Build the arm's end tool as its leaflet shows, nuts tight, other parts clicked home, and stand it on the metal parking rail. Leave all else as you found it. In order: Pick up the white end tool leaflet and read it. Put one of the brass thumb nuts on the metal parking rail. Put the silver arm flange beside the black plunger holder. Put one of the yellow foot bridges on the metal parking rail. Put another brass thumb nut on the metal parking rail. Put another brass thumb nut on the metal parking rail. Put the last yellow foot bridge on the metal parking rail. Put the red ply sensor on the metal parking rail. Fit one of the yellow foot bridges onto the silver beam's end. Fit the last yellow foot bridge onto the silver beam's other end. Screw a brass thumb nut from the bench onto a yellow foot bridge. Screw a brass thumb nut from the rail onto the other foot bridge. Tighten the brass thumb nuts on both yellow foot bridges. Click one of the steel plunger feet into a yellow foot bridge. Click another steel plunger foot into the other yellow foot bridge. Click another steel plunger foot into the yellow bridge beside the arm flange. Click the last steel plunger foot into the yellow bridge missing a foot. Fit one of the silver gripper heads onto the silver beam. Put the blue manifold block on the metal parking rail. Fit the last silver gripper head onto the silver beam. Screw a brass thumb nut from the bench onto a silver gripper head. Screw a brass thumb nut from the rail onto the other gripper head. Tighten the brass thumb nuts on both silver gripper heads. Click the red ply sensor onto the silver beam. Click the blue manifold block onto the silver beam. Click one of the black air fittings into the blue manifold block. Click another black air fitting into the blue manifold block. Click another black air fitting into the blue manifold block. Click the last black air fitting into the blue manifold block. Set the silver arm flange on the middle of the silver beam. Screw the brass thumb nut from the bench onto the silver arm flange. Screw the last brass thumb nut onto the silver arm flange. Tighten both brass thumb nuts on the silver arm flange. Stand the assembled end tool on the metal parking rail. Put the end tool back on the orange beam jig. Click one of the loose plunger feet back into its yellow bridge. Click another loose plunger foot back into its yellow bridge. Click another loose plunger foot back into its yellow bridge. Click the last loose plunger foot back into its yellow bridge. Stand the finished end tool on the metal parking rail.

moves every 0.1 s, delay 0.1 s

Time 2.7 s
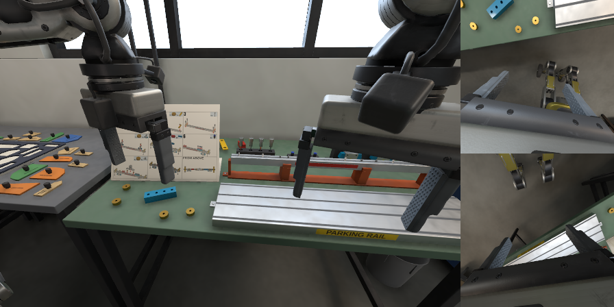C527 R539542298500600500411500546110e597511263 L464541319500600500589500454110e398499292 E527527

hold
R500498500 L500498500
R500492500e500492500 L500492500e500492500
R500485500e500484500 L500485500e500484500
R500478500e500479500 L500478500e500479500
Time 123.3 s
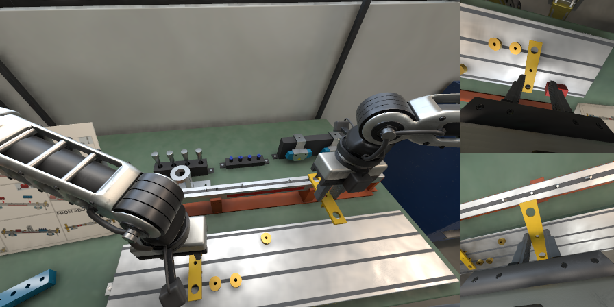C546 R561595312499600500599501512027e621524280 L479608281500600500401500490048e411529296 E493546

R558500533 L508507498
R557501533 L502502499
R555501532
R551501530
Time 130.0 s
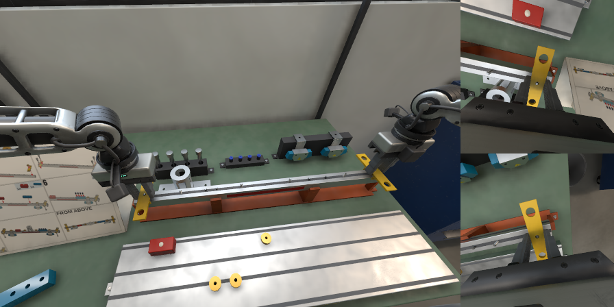C546 R605603335500600500599500512027e627530269 L446604315500600501401500487027e389527277 E493546

hold
R500501500
hold
hold
R500500500500500500515 L500501500500500500515
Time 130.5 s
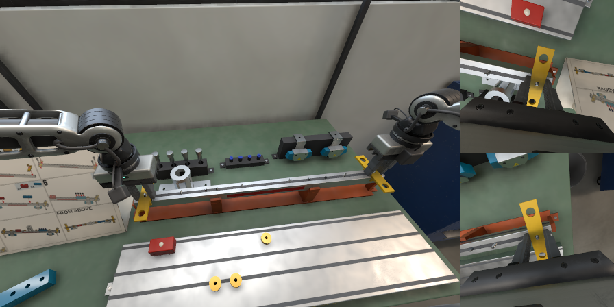C546 R605605335500600501599500512027e627530269 L446605315500600501401500487027e389527278 E493546

hold
hold
hold
hold
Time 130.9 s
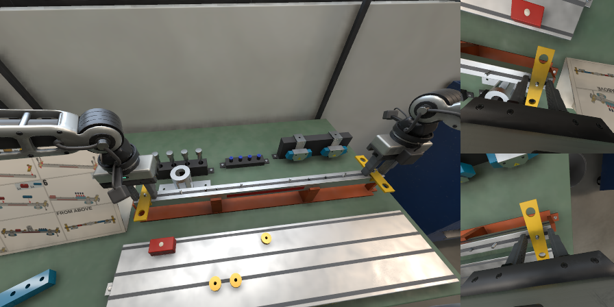C546 R605605335500600501599500512042e627530269 L446605315500600501401500487036e389527278 E493546

L500500500
R500498500 L500498500
R500494500 L500493500
R497485498500499500500 L498484499
R491476496500496500500 L494472497
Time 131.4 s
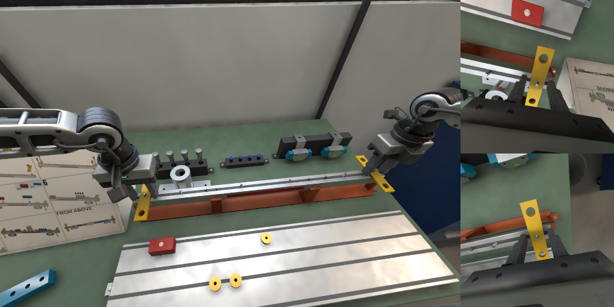C546 R605604335500600501599500512042e627530268 L446604315500600501401500487042e389527277 E493546

R480474490500492500504 L486464494500498500504
R466478483499487500500 L475462488500497500500
R454485477499483500500 L462469483500497500500
R446493473500482500500 L452482478499497500500
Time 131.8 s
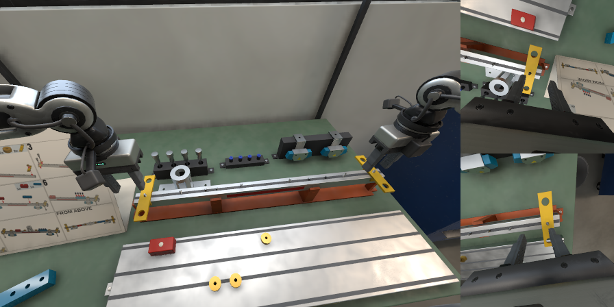C546 R597594331500600501597500523046e628530266 L440590313500600501401500485046e383522269 E493546

R442499471500481500500 L445493475499496500500
R441501471499481500500 L442498474499496500500
R441501471499481500500e488487528 L440499473500496501500
R441501471500481501500 L440500473500497501500
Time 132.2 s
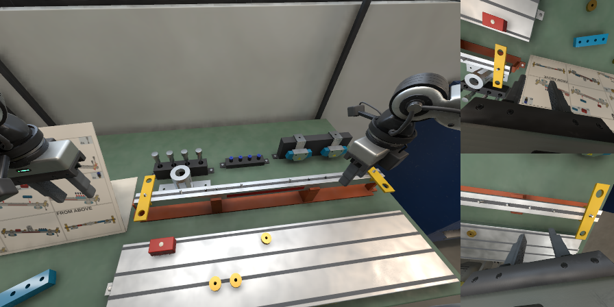C546 R573592319501600501587499549046e626529271 L418585302501600501402501480046e373526245 E493546

R442500471500482501500 L440501473499497501500
R441500470499482500500 L440501473499496500500
R444506472499481500500 L440501473499496500500
R448515475499481501500 L440501473500496501500e508515463
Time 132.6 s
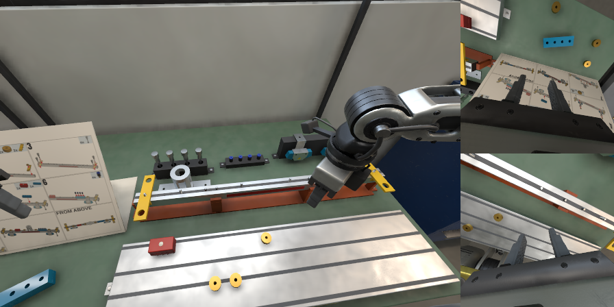C546 R548592307501600501570499571046e616522288 L393584291501600501403501474046e372534221 E493546

R455527478499482501500 L444507474500496501500e508513472
R463538482500482501500 L449517477499497501500e507511479
R472539487500485501500 L457531481499497501500
R482531492500490501500 L466545485500496501500
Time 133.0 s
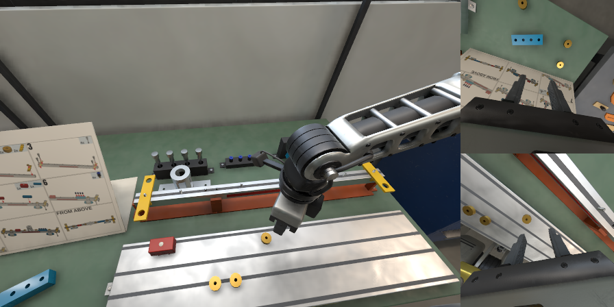C546 R531600298501600500551499586046e596524307 L371587281501600501405501470046e376539208 E493546

R490519496500494501500 L471553487500496501500
R496508498 L474554489500497501500e499499503
L479546491500497501500e498500506
L485532494
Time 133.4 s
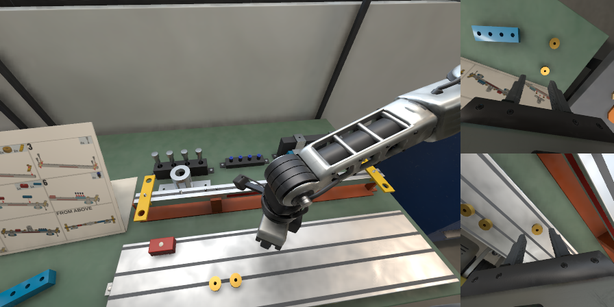C546 R524612294500600500539500592046e589530311 L356609273500600500407500464046e376540206 E493546

L491518497
L496507499
L500502500500499500500
hold
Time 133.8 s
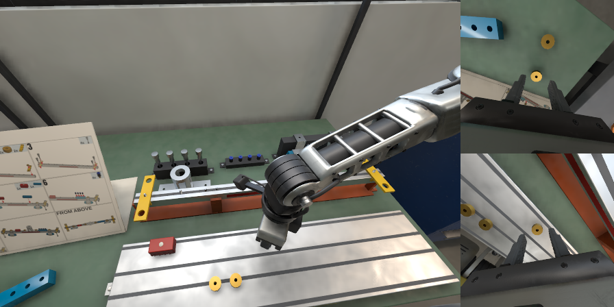C546 R524612294500600500539500592046e589530311 L351618271500600500407500463046e375539208 E493546

hold
R500503500 L500503501
R500508500 L500507501e498495505
R500513500 L500513500e497492508
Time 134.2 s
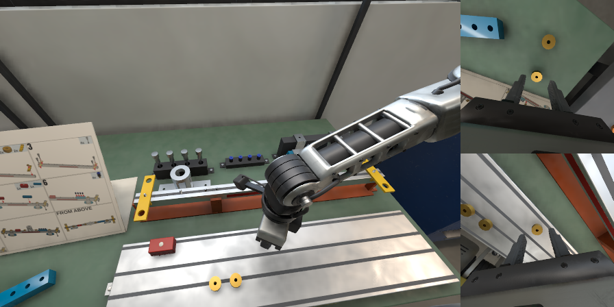C546 R524612294500600500539500592046e589531311 L351619272500600500407500462046e375539208 E493546

R500516500 L500516501e497492509
R500516500 L500516501e497495510
R499513500 L500513500e498496507
R500508499 L501508500e499497504
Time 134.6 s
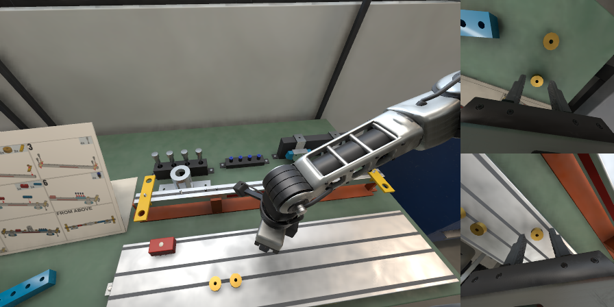C546 R524618294500600500539500592046e588535312 L351625272500600500407500462046e374536213 E493546

R500504500 L500504500e499498503
Le500499501
hold
R500500500
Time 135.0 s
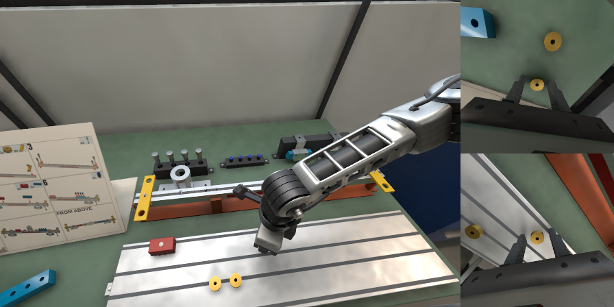C546 R524621294500600500539500592046e587536312 L351628272500600500407500462046e374536214 E493546

hold
R500500500500500500460 L500500500500500500460
R500500500500500500460 L500500500500500500460
R500500500500500500469 L500500500500500500466
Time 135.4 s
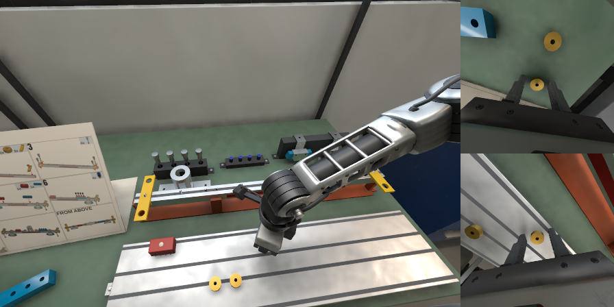C546 R524621294500600500539500592031e587536312 L351628272500600500407500462034e374536214 E493546

hold
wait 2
R501496500500499500500 L501496500
R504491502500497500500 L504492501
R514486507500491500500 L514487502
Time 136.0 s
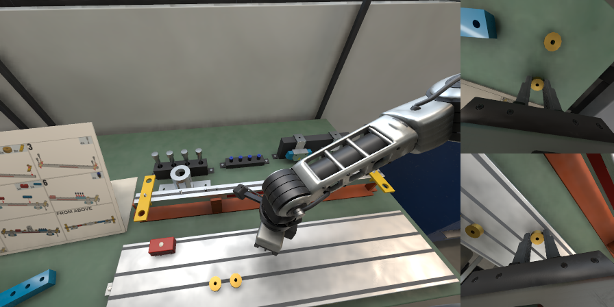C546 R524620294500600500538500593025e588536312 L352627272500600500407500462023e374536214 E493546

R527483513500483500500e529476483 L526483502500499500500
R541482520500473500500 L540482504
R550483525500467499500 L550483505500498500500
R554485527500464499500 L555484506
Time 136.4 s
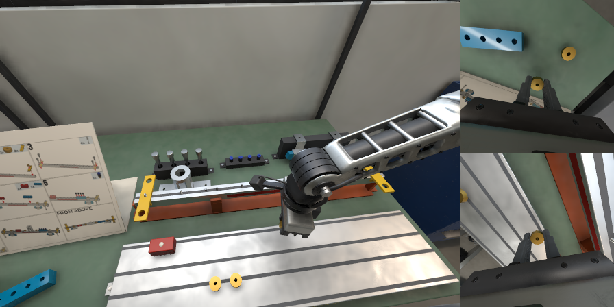C546 R538612301500600500509500600025e600527305 L365620274499600500408499461023e375536209 E493546

R554485527500464499500 L555485506500498499500
R552485526500465500500e538504451 L554485508500498499500
R551486526500465499500e529511456 L552485511500498499500e497501515
R553486527500464499500e522513461 L552485516500498499500e493500526
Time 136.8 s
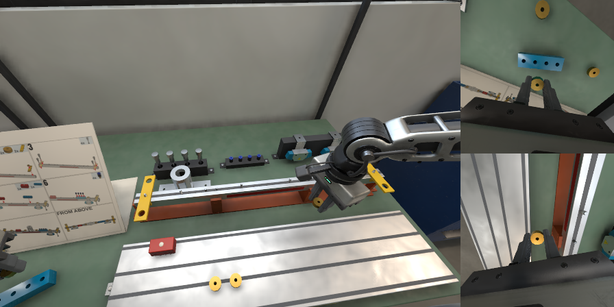C546 R560606313499600500458499591025e619525284 L388613277500600500409500458023e375535209 E493546

R555485528500463499500 L553485520500498500500e492498539
R556484528500462499500 L553484523500498500500
R556484528500462499500 L552483526500498499500
R555485527500463499500 L550484530500498499500
